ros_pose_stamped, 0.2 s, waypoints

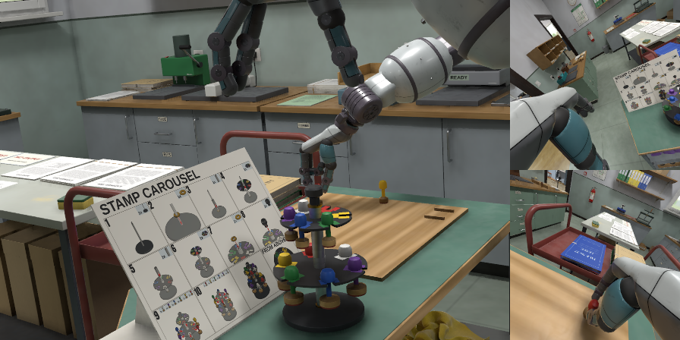R 801 -359 66, 5 17 -98, 96 -26 0, 8, tips 21 38 153, 24 77 155, 8 54 93. L 511 605 489, 0 0 -100, -100 0 0, 119, tips 21 14 152, 30 -130 154, 6 -130 154. Base. Camera 241 1377 590, 38 -89 -25, -93 -37 -10
right_pose: {position: {x: 0.8007, y: -0.3593, z: 0.0656}, orientation: {x: -0.792, y: -0.605, z: -0.071, w: 0.054}}
right_gripper: {position: 0.0076}
right_thumb: {thumb_x: 0.0212, thumb_y: 0.0376, thumb_z: 0.1533}
right_index: {index_x: 0.0236, index_y: 0.0772, index_z: 0.1555}
right_middle: {middle_x: 0.0084, middle_y: 0.0540, middle_z: 0.0933}
left_pose: {position: {x: 0.5111, y: 0.6051, z: 0.4887}, orientation: {x: 0.707, y: -0.707, z: -0.001, w: 0.001}}
left_gripper: {position: 0.1190}
left_thumb: {thumb_x: 0.0214, thumb_y: 0.0135, thumb_z: 0.1519}
left_index: {index_x: 0.0299, index_y: -0.1296, index_z: 0.1536}
left_middle: {middle_x: 0.0058, middle_y: -0.1301, middle_z: 0.1545}
base: {forward: 0.0000, left: 0.0000, turn_left: 0.000}

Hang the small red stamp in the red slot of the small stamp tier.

right_pose: {position: {x: 0.8007, y: -0.3593, z: 0.0686}, orientation: {x: -0.791, y: -0.605, z: -0.071, w: 0.054}}
right_gripper: {position: 0.0039}
right_thumb: {thumb_x: 0.0212, thumb_y: 0.0386, thumb_z: 0.1533}
right_index: {index_x: 0.0236, index_y: 0.0742, index_z: 0.1545}
right_middle: {middle_x: 0.0084, middle_y: 0.0539, middle_z: 0.0934}
left_pose: {position: {x: 0.5110, y: 0.6052, z: 0.4887}, orientation: {x: 0.707, y: -0.707, z: -0.001, w: 0.001}}
base: {forward: -0.0001, left: 0.0000, turn_left: 0.000}
